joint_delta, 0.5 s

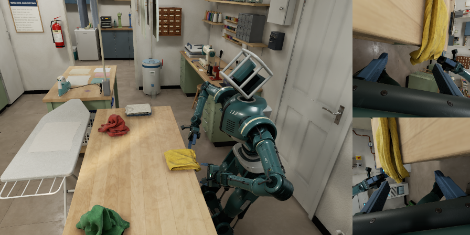R joints 56 84 -106 133 165 -7 -49, 287 -152 887, 32 82 -47, 15 -53 -83, 90. L joints 60 79 -112 136 118 2 -1, 285 123 885, 33 -82 -47, -14 -53 84, 90. Torso joints 408. Base. Camera 639 1154 1790, -16 -88 -46, -99 17 2

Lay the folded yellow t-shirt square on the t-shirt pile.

R562380421518388636532500 L686322281503655678311500 T496 B500500500
